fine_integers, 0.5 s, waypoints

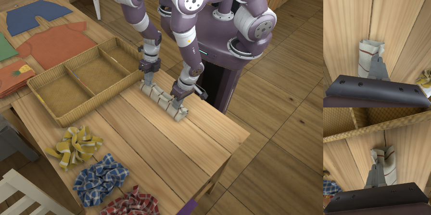R 282 -121 67, 25 8 -96, -97 0 -25, 2. L 284 72 67, 21 -11 -97, 98 -1 22, 2. Base. Camera 743 462 831, -42 -44 -79, -72 69 -1
28167,-12115,6736,-20613,20381,-1801,190,28414,7153,6673,20768,20348,1071,195,0,0,0

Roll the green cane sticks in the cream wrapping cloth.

27152,-12118,6501,-20418,20203,-1896,0,27319,7222,6397,20618,20139,1117,0,17,-1,0
